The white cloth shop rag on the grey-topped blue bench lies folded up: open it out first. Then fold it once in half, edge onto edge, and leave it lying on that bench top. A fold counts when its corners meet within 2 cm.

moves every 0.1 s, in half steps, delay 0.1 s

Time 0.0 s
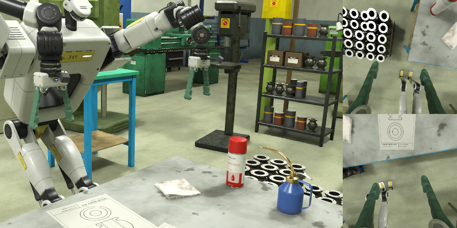C514 R409592565500600500438500422124e340489577 L532585673500600500438500422124e508500740

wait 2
R498500497
R494498490499502498500
R491496484497504495500
R486494480496504493500
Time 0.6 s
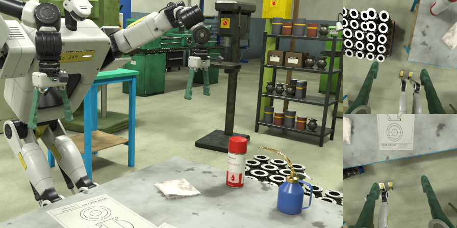C514 R408591563501600499436500423124e337489576 L532585673500600500438500422124e508500740

R483494473496504493500
R481494470495506491500e459502500
R479494466494506490500e453504502
R475494464496508489500e446510498
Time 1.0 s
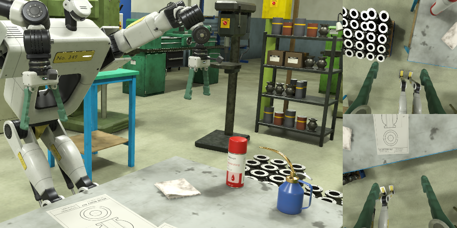C514 R404590558507600496434501425124e331490576 L532585673500600500438500422124e508500740

R473496460495508487500e441516497
R470498459494508485500e436520500
R469502462494508485500e431526500
R470504464496510484500e431532500
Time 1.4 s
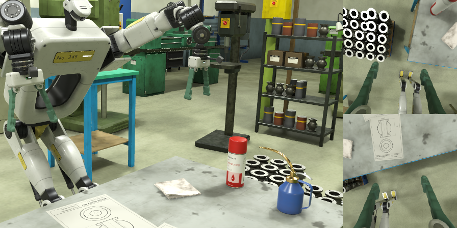C514 R397590548518598491429507429124e314495576 L532585673500600500438500422124e508500740

R474506466495510482500e431538500
R475510468495508482500e432544502
R478514473495508482500e435548502
R485518478495508480500e436558501
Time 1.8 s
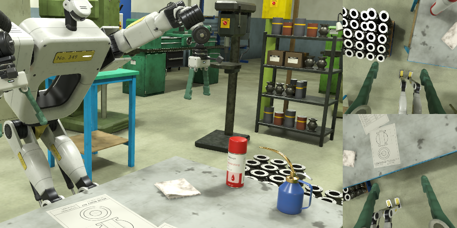C514 R392591542529595487426513433124e303502576 L532585673500600500438500422124e508500740

R492520482497508479500e441564501
R498524488497508479500e448570502
R508526493497506479500e453576502
R516526500498504480500e465576499
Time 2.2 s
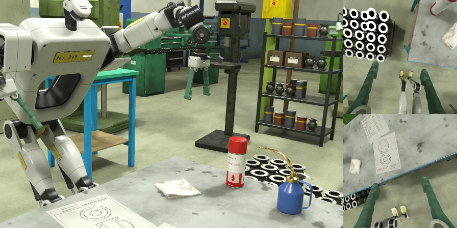C514 R392597538545588482426525438124e287520576 L532585673500600500438500422124e508500740

R524524505498504480500e474578499
R531524510500504479500e478584498
R540522514500502479500e485584497
R547518517500500479500
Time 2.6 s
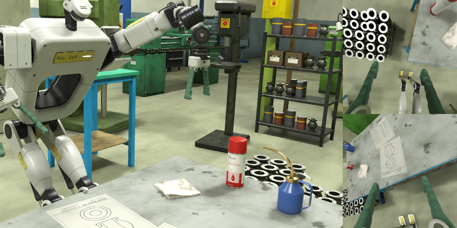C514 R398602540557580481429536439124e283537576 L532585673500600500438500422124e508500740

R551514522500498479500e501580497 Le500500500
R557510528500498479500e511584496
R562504529498498480500e516578496
R561502530499498482500e520566495
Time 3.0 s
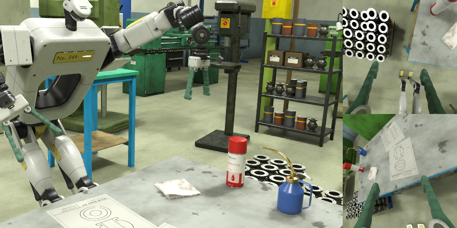C514 R410604546569570481436546438124e284554575 L532585673500600500438500422124e508500740

R559500531500496484500e525558495
R557496532501496486500e525550495
R553492532499496487500e528544496
R549490530499496487500e526540497
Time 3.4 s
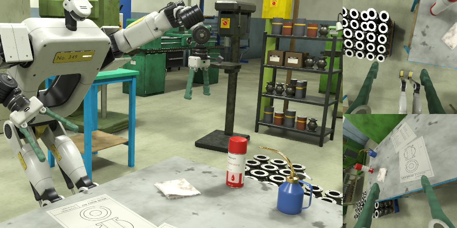C514 R423603553576562483443552436124e290566574 L532585673500600500438500422124e508500740

R544490528500496488500e521534497
R537492525500498491500e521528497
R531490522500498491500e518522499
R523492517e513518499
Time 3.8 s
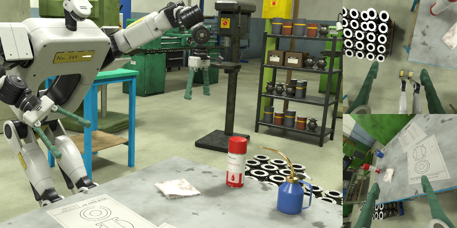C514 R430602558581557484448556435124e294571573 L532585673500600500438500422124e508500740

R518494511500498496500e511512499
R511498507
R505500504
hold
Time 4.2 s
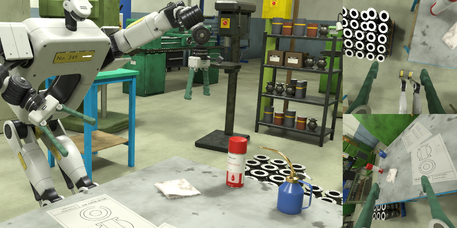C514 R434601560582555485450557435124e297574573 L532585673500600500438500422124e508500740

hold
R522502502498504505493e543526492 L503510498497508499493e502498508
R545504502497506511479e591544483 L505522497493516499480e505496518
R563508506497508515500e625544478 L508530498491520500500e509502525
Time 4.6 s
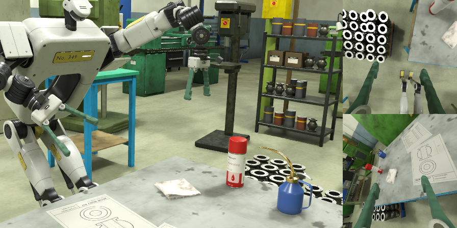C514 R437601560581557484448555435124e301576572 L532586673501600499435500424118e508500740

R567510508496510518500e637526478 L508530498491522500500
R568510510496512518477 L508530498490524499487
R565512509496512518500 L506530499490524499500
R563518510496512521500 L506532499490524499500
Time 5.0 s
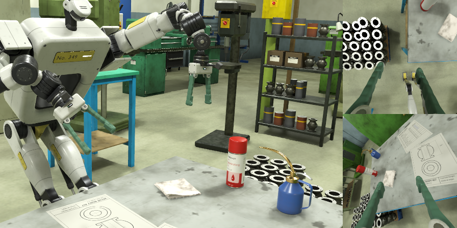C514 R451603562572566477437547438090e328583568 L534593672500600492423495437092e510502745

R564518507496510521485e619456490 L507530496490524499487
R562520508496510521500e600428485 L507530496490524499500
R557520507495512519500e594416491 L505530497490524499500
R558522509496512521485e600416503 L505530497490524499487
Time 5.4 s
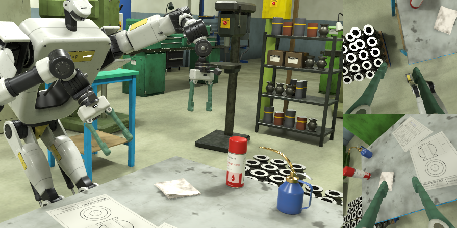C514 R465608564559575469426535442074e353574566 L535600671499599485412492453078e514506750

R568530510497514523500e617420521 L510536497490526499500
R575538511496514525477e630424539 L510540497488528500482
R570542511494514526500e626434553 L510540497488528500500
R564540512495514524500e620442566 L507536496488528500500
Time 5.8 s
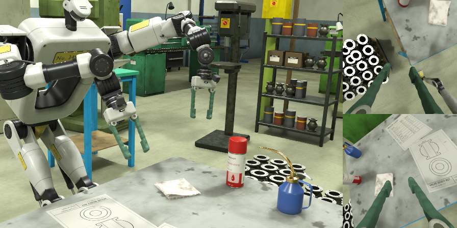C514 R482616565539583460415516451043e385553573 L537609670495597478404489475053e517512755

R560538512496512521493e608452572 L505532497489526497487
R554538511495510516500e596466577 L505532497489524497500
R554542511496508514500e588478583 L505532497490524499500
R552544510498506513500e575494584 L506530499491522500492
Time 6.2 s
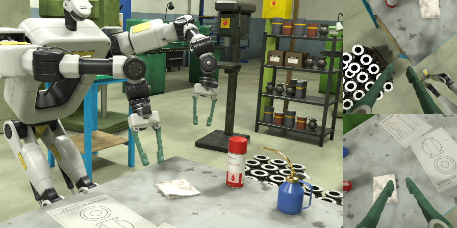C514 R494624567523586455409503458036e407545590 L538616669491595472401490495040e519517758

R544544509499504507500e564514576 L505526497493520499500
R528536509500502504500 L503518498495514498500
R510520506 L499508498497506499500
hold
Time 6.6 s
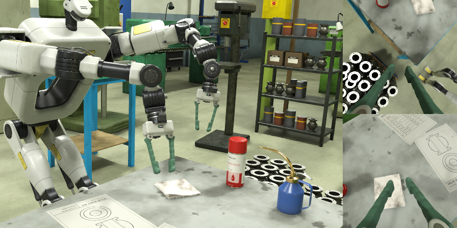C514 R501630568518587454408498460036e416547602 L539620669488594469401490506032e520520758

R499506503
hold
hold
hold
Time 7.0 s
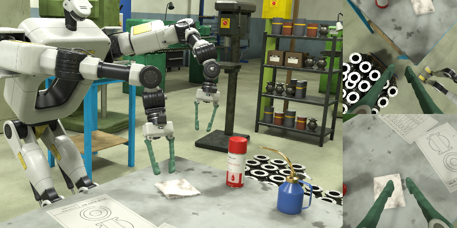C514 R501631568519587454408498460036e416547602 L539620669488594469401490506032e520520758

hold
R498502501
hold
hold
hold
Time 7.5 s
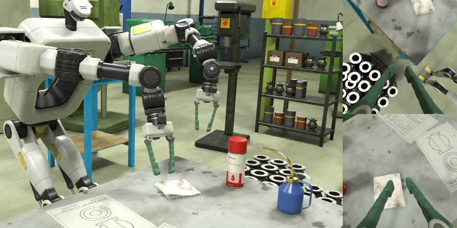C514 R501631568519587454408498460036e416548602 L539620669488594469401490506032e520520758

R502510503
R506520506
R508532509
R510538510
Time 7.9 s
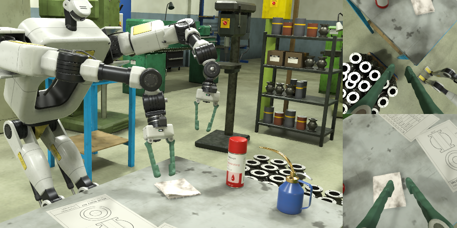C514 R502635570519587454408498460036e417550604 L539620669489594469401490506032e520520758

R506544506
R504542502
R500534500
R500526500
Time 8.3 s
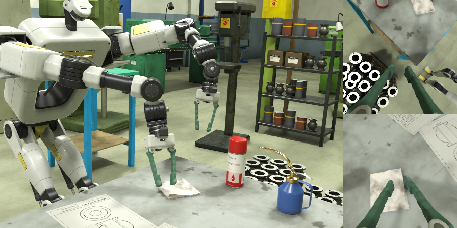C514 R502643570518587454408498460036e418555606 L539620669489594469401490506032e520520758

R500514500
hold
hold
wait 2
R502500499
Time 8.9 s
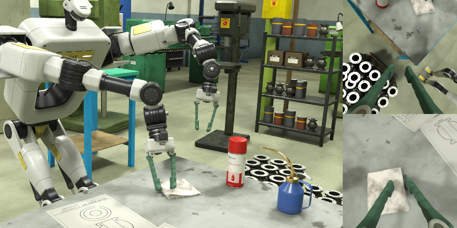C514 R502646570519587454408498460036e418557607 L539620669489594469401490506032e520520758

R502498499
hold
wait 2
R500502500
R500506500
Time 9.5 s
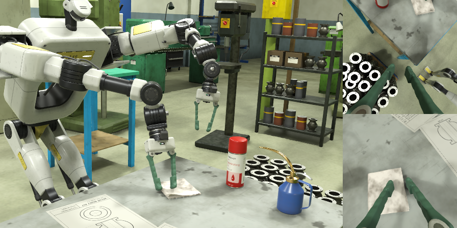C514 R503645570519587454408498460036e418557607 L539620669488594469401490506032e520520758

R500508500
R500506500
R500506500
hold
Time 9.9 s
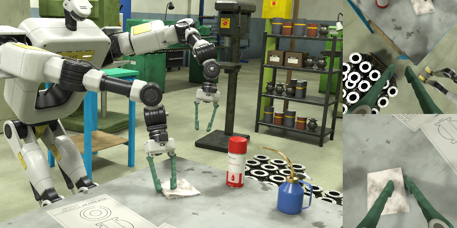C514 R503646570519587454408499460036e418557607 L539620669489594469401490506032e520520758

hold
hold
R501506502500500500491
R505506502
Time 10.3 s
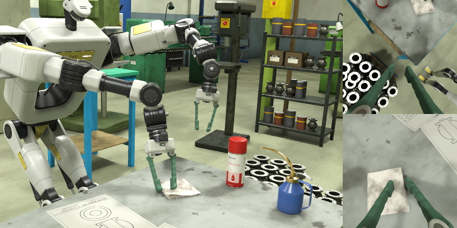C514 R503646570519587454408499460036e418557607 L539620669489594469401490506032e520520758

R509506504501500502482
R509504504
R507504505498500501490
R507504505
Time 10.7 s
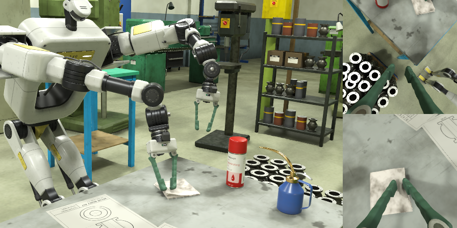C514 R505647571519587454408499460010e420558611 L539620669488594469401490506032e520520758

R509502504500500500495
R511504503500500500495
R509504504
hold
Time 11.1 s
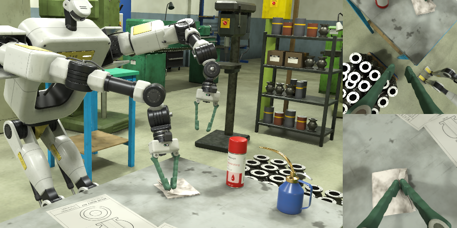C514 R507647572519587454408499460002e422558615 L539620669489594469401490506032e520520758

L500500500
hold
hold
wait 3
R503494501
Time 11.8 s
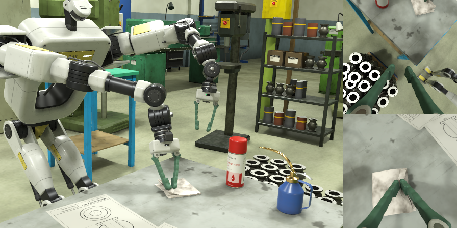C514 R507647572519587454408499460002e423558615 L539620669489594469401490506032e520520758

R506480503
R512466505
R513458507e513484518
R512464509e510488517
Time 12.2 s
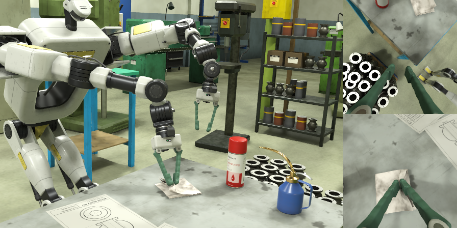C514 R509640573519587454408499460002e424555618 L539620669488594469401490506032e520520758

R508474507e508490514
R505486502e505494509
Re501500502
hold
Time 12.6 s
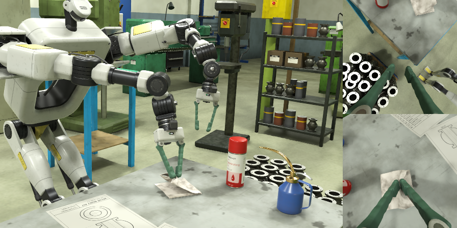C514 R510637574519587454408499460002e425554619 L539620669488594469401490506032e520520758

R500500500
hold
hold
hold
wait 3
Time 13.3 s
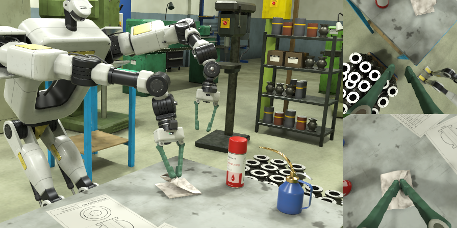C514 R510637574519587454408499460002e425554619 L539620669488594469401490506032e520520758

hold
hold
hold
hold
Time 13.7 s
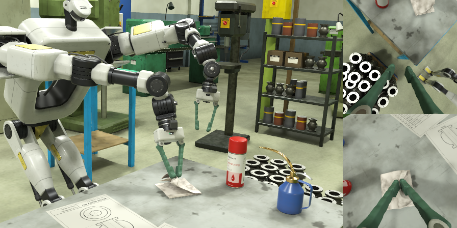C514 R510637574519587454408499460002e425554619 L539620669488594469401490506032e520520758

hold
hold
hold
hold
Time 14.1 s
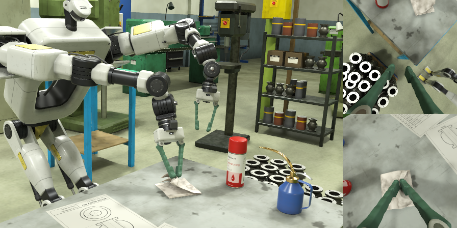C514 R510637574519587454408499460002e425554619 L539620669488594469401490506032e520520758

hold
hold
hold
hold
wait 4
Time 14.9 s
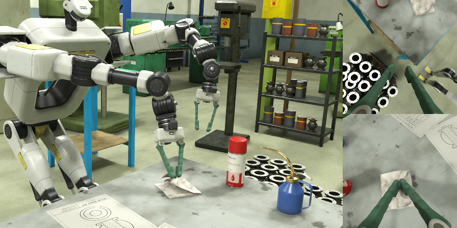C514 R510637574519587454408499460002e425554619 L539620669488594469401490506032e520520758

hold
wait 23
Re498504497
Re495508491
Re493512488
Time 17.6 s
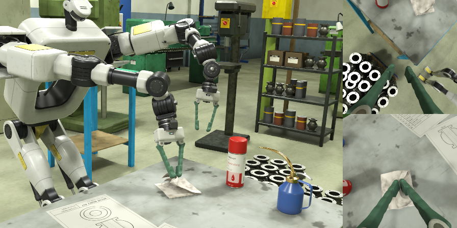C514 R510637574519587454408499460002e425555618 L539620669488594469401490506032e520520758

Re491514484
Re490514483
Re490514483
Re490520487
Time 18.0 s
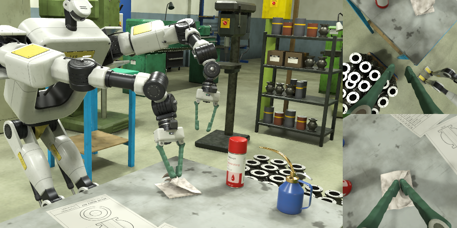C514 R510637574519587454408499460002e423558615 L539620669488594469401490506032e520520758

Re489520485
Re489524488
Re489524488
Re490526490
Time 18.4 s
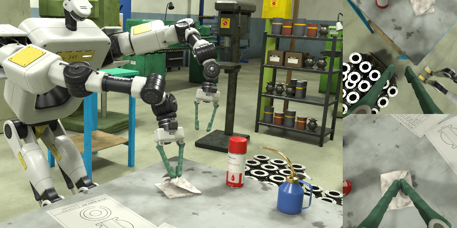C514 R510637574519587454408499460002e420562612 L539620669489594469401490506032e520520758

Re488528491
Re489528493
Re487532493
Re488534495
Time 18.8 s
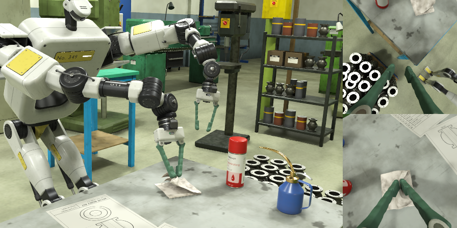C514 R510637574519587454408499460002e418568611 L539620669488594469401490506032e520520758

Re487534498
Re488532500
Re489530501
Re489532501
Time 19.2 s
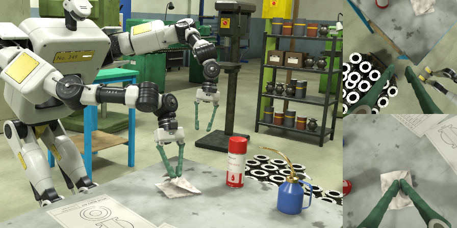C514 R510637574519587454408499460002e415575610 L539620669488594469401490506032e520520758

R508494502499498498500e493522504 L500500500497504499500
R525484507500492496500e503500505 L500498500496510500500
R546474516502484492500e512478505 L501500502493518499500
R560472528506476490500e516474507 L502500503490526499500
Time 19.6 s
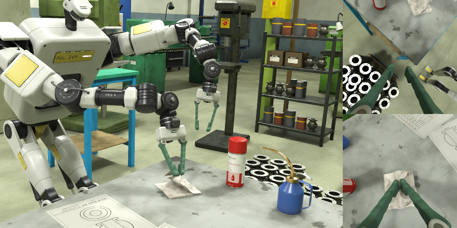C514 R514634575522587455410501456002e415577611 L539620669487594467401490511032e520520759

R568476542508472486500e516478512 L504500502488530500500
R565486553510470485500 L504498502488530500500e505512513
R558504562509468488500 L502500503489530497500
R553526569507470489500 L502500503489530497500
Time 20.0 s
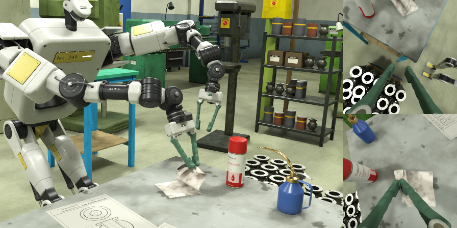C514 R529631587540586469424513437002e419572614 L540620670479591463407494537032e521522762

R546536573507474492500 L504498502488530500500
R532542574504478495500 L502500503488530500500
R526542575501480497500 L502500503490528499500
R521540578500482500500 L501500502491522500500
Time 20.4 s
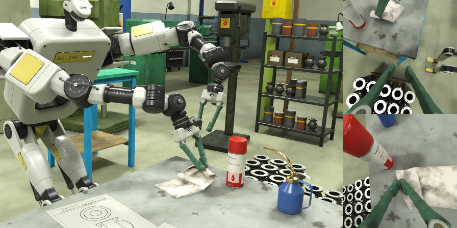C514 R537640603548585479437517425002e421574621 L540620670472588461418499557032e521523761

R518532581500484500500 L501500502493514499500e503510501
R514530586502484499500 L499500503497506499500
R510522579502486499500
R500516562500490500500
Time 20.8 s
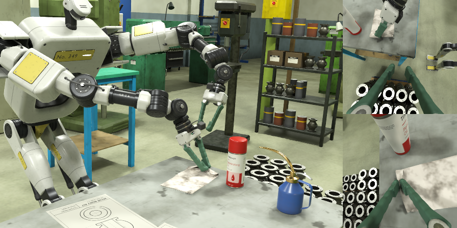C514 R540646619550586485445518419002e423574628 L540620671469586460422500562032e521524761

R499504539500494500512
R499502519
R503496510500498500526
R504494507
